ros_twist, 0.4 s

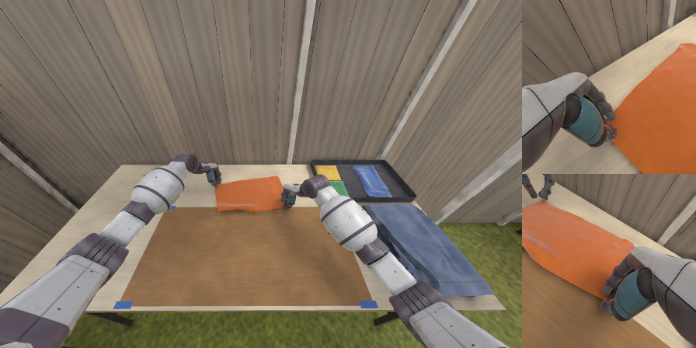R 687 -133 826, -12 18 -98, 97 25 -7, 9, tips 21 43 153, 30 73 155, 5 73 154. L 822 251 847, -11 -19 -98, -98 20 7, 10, tips 21 -43 153, 30 -73 155, 6 -73 154. Base. Head 0 42. Camera 119 0 1550, 74 0 -67, 0 -100 0

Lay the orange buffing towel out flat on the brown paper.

right_twist: {linear: {x: 0.000, y: 0.000, z: 0.000}, angular: {x: 0.00, y: 0.00, z: 0.00}}
right_gripper: {position: 0.010}
right_thumb: {thumb_x: 0.000, thumb_y: 0.000, thumb_z: 0.000}
right_index: {index_x: 0.000, index_y: 0.000, index_z: 0.000}
right_middle: {middle_x: 0.001, middle_y: 0.002, middle_z: -0.001}
left_twist: {linear: {x: 0.000, y: -0.001, z: -0.035}, angular: {x: 0.00, y: 0.00, z: 0.00}}
left_gripper: {position: 0.010}
left_thumb: {thumb_x: 0.000, thumb_y: 0.000, thumb_z: 0.000}
left_index: {index_x: 0.000, index_y: 0.000, index_z: 0.000}
left_middle: {middle_x: 0.000, middle_y: 0.000, middle_z: 0.000}
cmd_vel: {linear: {x: 0.000, y: 0.000}, angular: {z: 0.000}}
head: {pan: 0.00, tilt: 0.00}
